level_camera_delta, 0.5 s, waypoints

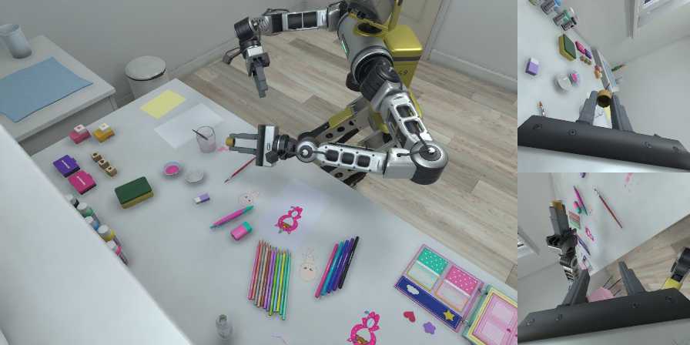R 6 667 923, 26 57 -78, -9 82 56, 53. L -76 684 706, -96 12 27, 8 -78 62, 24. Camera 837, -1 76 65, 100 1 0

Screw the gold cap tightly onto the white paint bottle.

R489504476476495494493 L517493538472533530496
